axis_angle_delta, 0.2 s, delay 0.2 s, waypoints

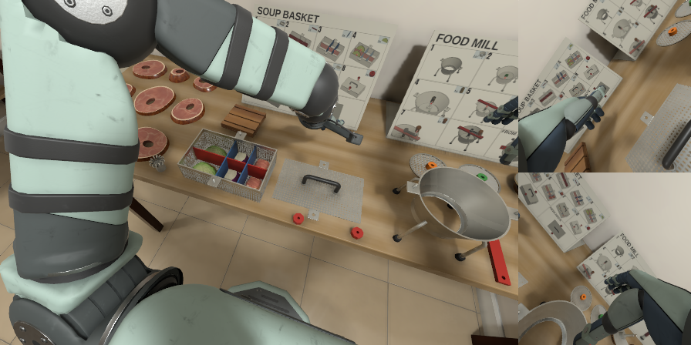R 501 -288 257, 0 0 -100, 100 0 0, 81, tips 13 -10 103, 18 89 104, 3 89 105, -11 90 102. L 515 9 136, 0 0 -100, -99 12 0, 0, tips 54 -80 67, 19 -68 88, 4 -71 94, -11 -66 89. Base. Head 19 56. Camera 120 22 539, 52 18 -83, 33 -95 0

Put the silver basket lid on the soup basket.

right position: 0.0 0.0 0.0; rotation: -0.73 -0.68 -0.08 0.1
left position: -0.5 -0.6 0.0; rotation: 0.78 -0.26 -0.57 0.5; thumb: 0.0 0.0 0.0; index: 0.0 0.0 0.0; middle: 0.0 0.0 0.0; ring: 0.0 0.0 0.0
base: 0.0 0.0 0.0
head: 0.8 -0.1
